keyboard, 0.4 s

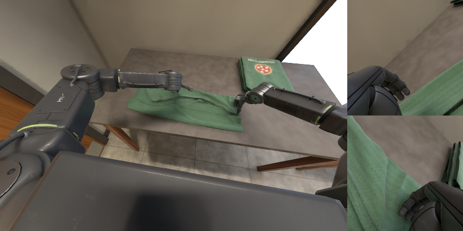R 371 570 390, -4 98 -20, 16 20 97, 46, tips 8 -6 104, 17 52 104, 4 54 104, -11 56 102, -24 59 92. L 28 485 470, 3 98 17, -16 17 -97, 35, tips 13 -15 105, 18 -63 105, 3 -63 105, -10 -64 102, -23 -65 92. Base. Camera 587, 0 86 50, 100 0 0

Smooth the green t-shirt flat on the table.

R> z19 thumb -1 -9 -4
